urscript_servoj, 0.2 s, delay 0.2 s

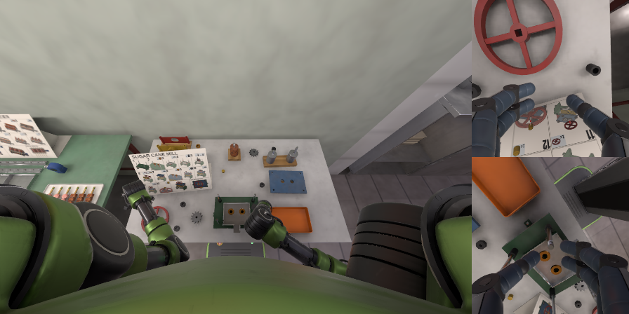R joints -58 -32 134 -37 -97 -98, 226 -100 245, -4 4 -100, -87 50 5, 26, tips 0 -22 145, 12 21 146, -12 21 147. L joints 43 -6 91 -23 -52 -142, 349 512 108, 0 -2 -100, 30 95 -2, 40, tips 0 29 145, 12 -28 146, -12 -27 147. Torso joints 775. Base. Head 0 60. Camera 98 0 1024, 50 0 -87, 0 -100 0
servoj([-1.0133, -0.5660, 2.3392, -0.6530, -1.7001, -1.7120]) # right
rq_move(203) # right
set_thumb([0.000, -0.022, 0.145]) # right
set_index([0.012, 0.021, 0.146]) # right
set_middle([-0.012, 0.021, 0.147]) # right
servoj([0.7448, -0.1053, 1.5901, -0.4001, -0.9100, -2.4697]) # left
rq_move(175) # left
set_thumb([0.000, 0.029, 0.145]) # left
set_index([0.012, -0.028, 0.146]) # left
set_middle([-0.012, -0.027, 0.147]) # left
set_torso([0.775])
set_base([0.000, 0.000, 0.0000])
set_head([-0.0010, 1.0458])

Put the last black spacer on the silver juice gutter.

set_middle([-0.012, 0.021, 0.146]) # right
servoj([0.8841, 0.1009, 1.2538, -0.4393, -0.7665, -2.4350]) # left
set_middle([-0.012, -0.028, 0.146]) # left
set_base([0.000, 0.000, 0.0004])
set_head([0.0002, 1.0459])
